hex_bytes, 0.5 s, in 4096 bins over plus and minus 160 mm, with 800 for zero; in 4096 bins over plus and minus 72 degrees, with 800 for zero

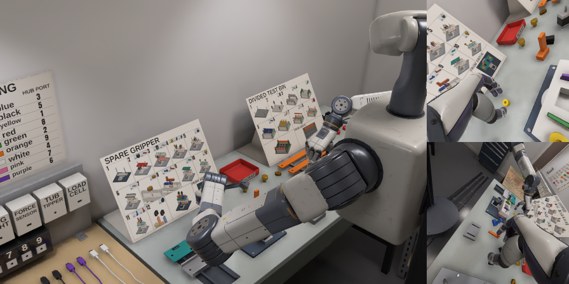R 375 891 1387, 0 100 0, -78 0 -63, 30, tips 15 15 124, 15 78 126, 7 43 75, -10 40 66, -21 39 59. L -2 1014 1275, 0 100 0, 19 0 -98, 33, tips 15 -23 124, 24 -70 125, 7 -70 125, -10 -40 66, -22 -39 60. Base. Camera 1059, 0 50 87, 100 0 0

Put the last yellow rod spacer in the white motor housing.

800800800800800800AE48008008008008008008008008008008008008008008007FC7FD849800800800A8A800800800800800800800800800800800800800800800800800800
